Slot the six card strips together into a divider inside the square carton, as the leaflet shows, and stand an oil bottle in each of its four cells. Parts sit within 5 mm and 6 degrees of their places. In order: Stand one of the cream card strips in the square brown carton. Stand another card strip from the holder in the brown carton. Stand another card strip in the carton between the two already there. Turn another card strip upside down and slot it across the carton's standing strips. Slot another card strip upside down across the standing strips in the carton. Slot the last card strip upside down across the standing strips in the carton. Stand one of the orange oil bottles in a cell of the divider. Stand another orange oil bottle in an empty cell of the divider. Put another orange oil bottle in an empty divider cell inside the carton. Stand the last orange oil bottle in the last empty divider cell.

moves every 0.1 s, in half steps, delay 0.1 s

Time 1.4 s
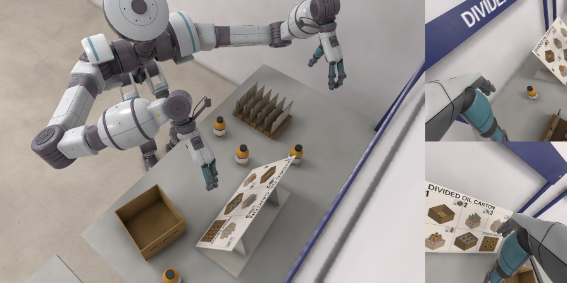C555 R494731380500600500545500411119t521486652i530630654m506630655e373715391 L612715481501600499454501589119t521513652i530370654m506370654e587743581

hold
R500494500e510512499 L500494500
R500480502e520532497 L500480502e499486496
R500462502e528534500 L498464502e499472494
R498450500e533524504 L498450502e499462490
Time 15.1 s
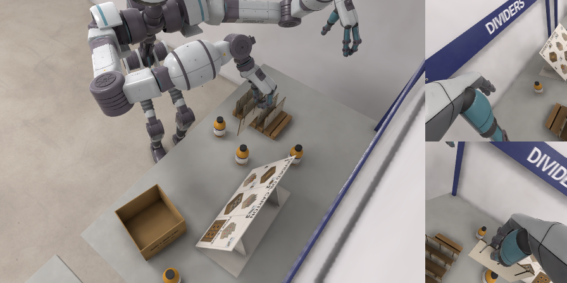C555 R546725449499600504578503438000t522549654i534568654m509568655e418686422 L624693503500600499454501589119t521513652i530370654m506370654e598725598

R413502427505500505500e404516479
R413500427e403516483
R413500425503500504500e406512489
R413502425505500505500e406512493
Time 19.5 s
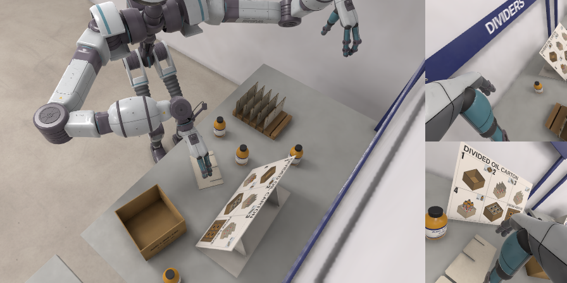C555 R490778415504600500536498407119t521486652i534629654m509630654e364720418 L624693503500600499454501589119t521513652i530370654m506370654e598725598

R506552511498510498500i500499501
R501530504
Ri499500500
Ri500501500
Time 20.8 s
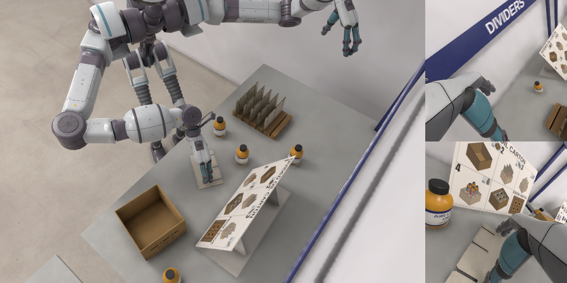C555 R492795418497600497527498404119t521486652i534630654m509630654e374728417 L624693503501600499454501589119t521513652i530370654m506370654e598724598

hold
R500502500
hold
hold
R500502500
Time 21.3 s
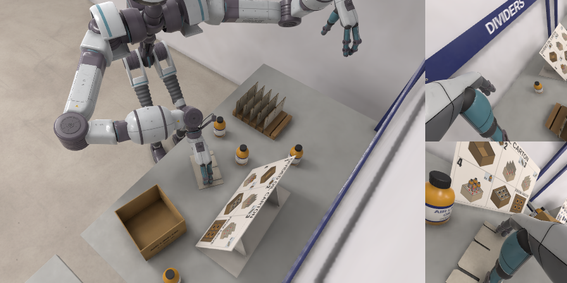C555 R492797418496600497527498404119t521486652i534630654m509630654e375730418 L624693503501600499454501589119t521513652i530370654m506370654e598724598

R500504500
R498506500
hold
R500506498t501500500
R500508498
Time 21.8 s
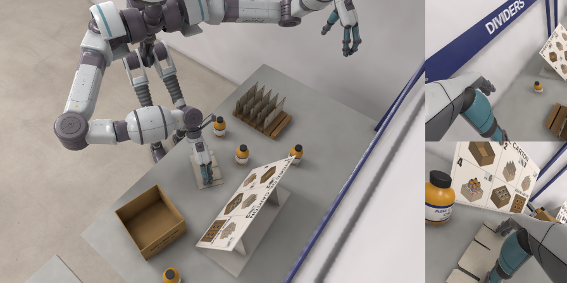C555 R492798418497600497527498404119t521486652i534630654m509630654e375730418 L624692503501600499454501589119t521513652i530370654m506370654e598724598

Rt501500500m499501501
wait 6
Rt501501500
Rm500502500
hold
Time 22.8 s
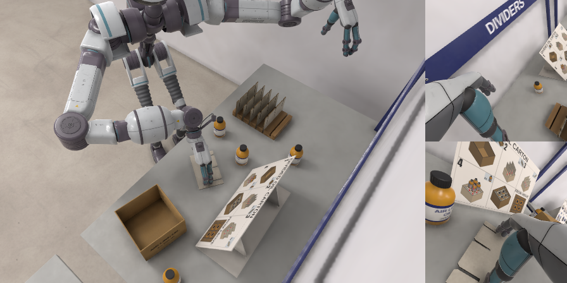C555 R492798418497600496528497404119t521486651i534630654m509630655e375730418 L624692503501600499454501589119t521513652i530370654m506370654e598724598

hold
Rt501502501
Rt501503501
hold
Rt501502500
Rt501502500
Rt501503500
R496506499502496502500t501505501m499499500
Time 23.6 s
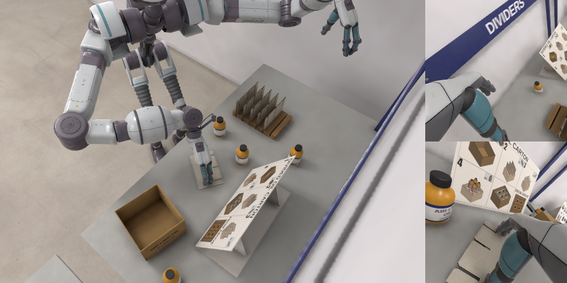C555 R492798418497600496528497404119t522486651i534630654m509631654e375730418 L624692503501600499454501589119t521513652i530370654m506370654e598724598

R492506497502488502500t501507502m499499501
R485508496500480500500t500505501
R479508495500472500500
R475508495500468500500t496504500m501499500
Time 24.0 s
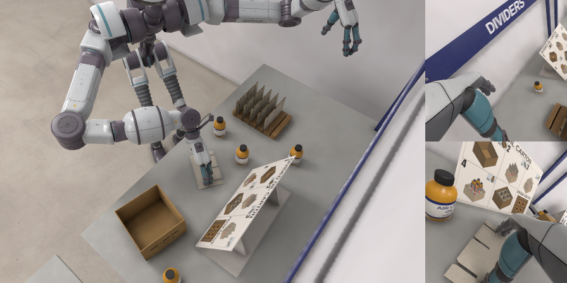C555 R491798417497600496535498406119t525489652i534630654m508631655e371729418 L624693503500600499454501589119t521513652i530370654m506370654e598724598

R475506495498468500500t496505501m501498500
R477506495500468498500t495502500m501497500
R477508497500468498500t495505502m500499500
R477508497498468498500t495501500
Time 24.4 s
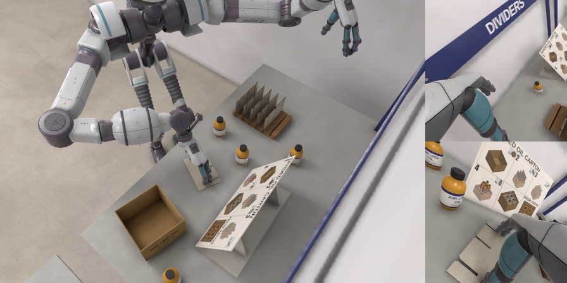C555 R486798416497600496555498417118t524492652i534630654m509630655e360727419 L624693503500600499454501589119t521513652i530370654m506370654e598724598

R477506495498468498500t496504501
R477508495500468498500t495501499
R477506495500468498500t496504501
R477508495498468498500
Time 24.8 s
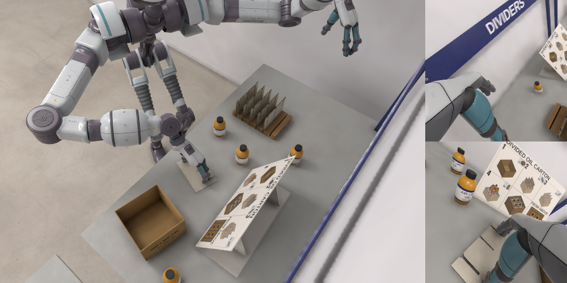C555 R482797416498600496573498431117t522493653i534630654m509630655e350725422 L624693503500600499454501589119t521513652i530370654m506370654e598724598

R477506497498468498500t498504501
R477508497500468498500t498501500
R477508495500468498500t499501500
R477508495500468498500
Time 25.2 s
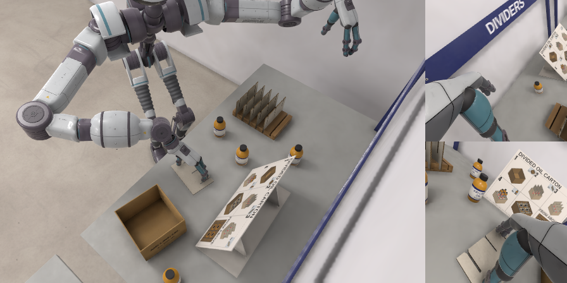C555 R478797416499600495586498450115t521494653i534630654m509630655e342722424 L624692503500600499454501589119t521513652i530370654m506370654e598724598

R477508497500468498500
R480508499500468498500t499501500
R479508497500468498500m501500500
R477508497500468498500
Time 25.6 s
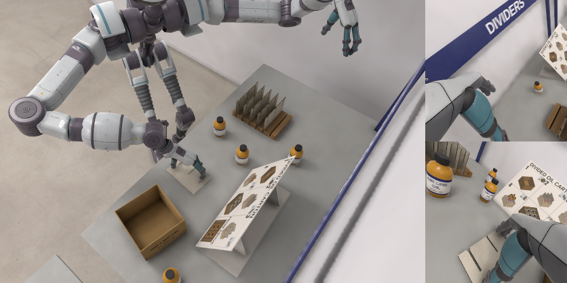C555 R474797415500600495596499470116t522494653i534630654m509630655e337719426 L624692503500600499454501589119t521513652i530370654m506370654e598724598

R478508499502468498500t499501500
R478508499501468496500
R477508497501468496500
R477508497500468498500t499500500
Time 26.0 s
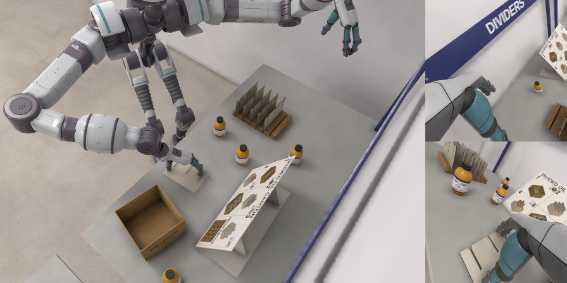C555 R470797415501600495600498493115t522495653i534630654m510630655e333716428 L624693503500600499454501589119t521513652i530370654m506370654e598724598

R480508499500468498500m499500500
R480508499502468498500
R478508499502468498500
R478508499502470498500
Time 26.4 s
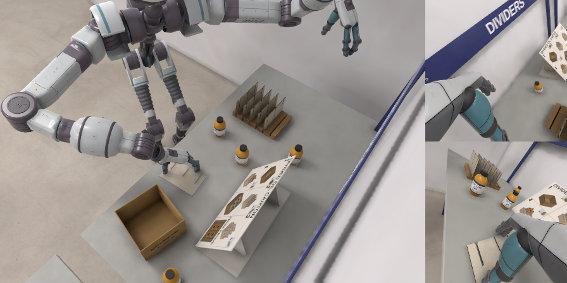C555 R466797415502600495599499516115t522495653i534630654m509630655e331716429 L624693503500600499454501589119t521513652i530370654m506370654e598724598

R478508501502468498500
R480508499502468498500
R480508499502468498500
R478508501502468498500
